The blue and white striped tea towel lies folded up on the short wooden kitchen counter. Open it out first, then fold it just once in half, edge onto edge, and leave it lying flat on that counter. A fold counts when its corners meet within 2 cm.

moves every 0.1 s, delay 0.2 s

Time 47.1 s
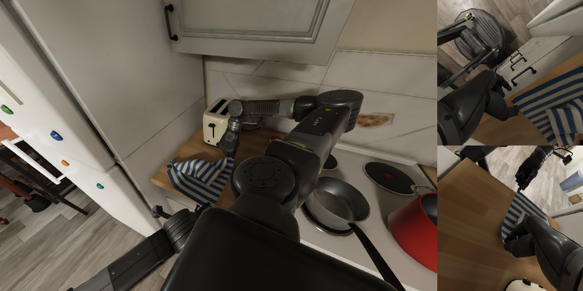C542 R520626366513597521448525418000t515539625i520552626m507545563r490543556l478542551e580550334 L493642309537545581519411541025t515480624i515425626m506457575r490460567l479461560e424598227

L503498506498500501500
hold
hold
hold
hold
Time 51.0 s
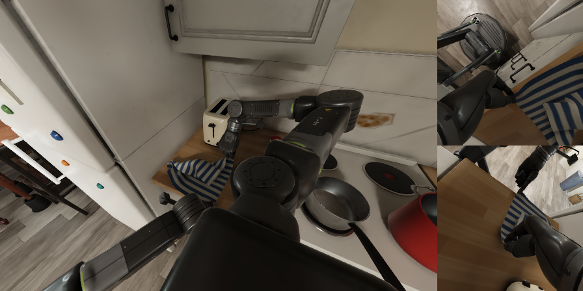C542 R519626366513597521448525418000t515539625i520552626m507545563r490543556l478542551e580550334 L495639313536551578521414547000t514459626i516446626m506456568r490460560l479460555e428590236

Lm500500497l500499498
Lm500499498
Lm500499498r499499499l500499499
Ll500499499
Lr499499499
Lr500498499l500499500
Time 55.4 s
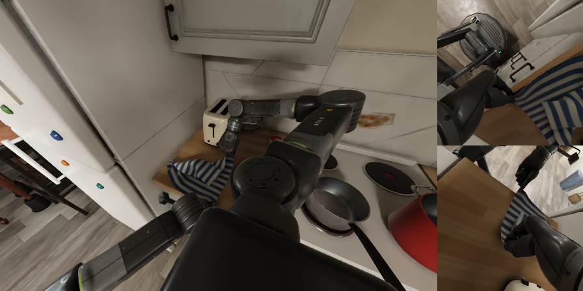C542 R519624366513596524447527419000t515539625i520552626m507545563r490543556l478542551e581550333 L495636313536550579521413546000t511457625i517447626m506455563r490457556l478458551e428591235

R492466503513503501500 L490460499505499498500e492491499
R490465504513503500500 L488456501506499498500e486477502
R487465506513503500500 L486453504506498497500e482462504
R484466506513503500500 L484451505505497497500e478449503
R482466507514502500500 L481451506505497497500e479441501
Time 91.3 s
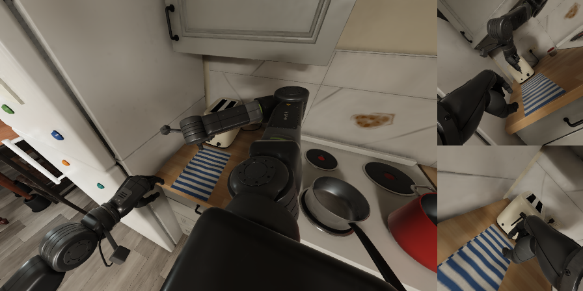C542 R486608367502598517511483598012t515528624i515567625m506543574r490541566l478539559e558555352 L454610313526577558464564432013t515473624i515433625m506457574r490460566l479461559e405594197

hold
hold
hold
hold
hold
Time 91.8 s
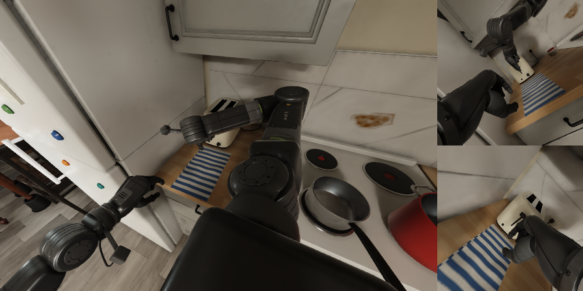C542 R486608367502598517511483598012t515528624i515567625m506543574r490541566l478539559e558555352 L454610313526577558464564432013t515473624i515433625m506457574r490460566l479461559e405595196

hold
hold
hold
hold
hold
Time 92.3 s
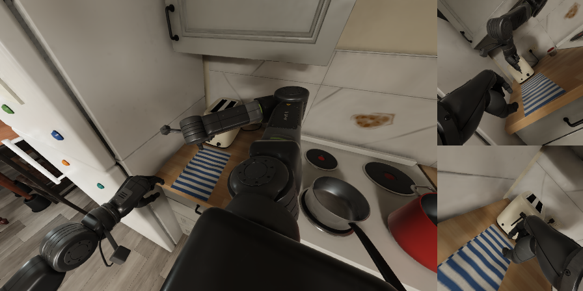C542 R486608367502598517511483598012t515528624i515567625m506543574r490541566l478539559e558555352 L454610313526577558464564432013t515473624i515433625m506457574r490460566l479461559e405595197

done
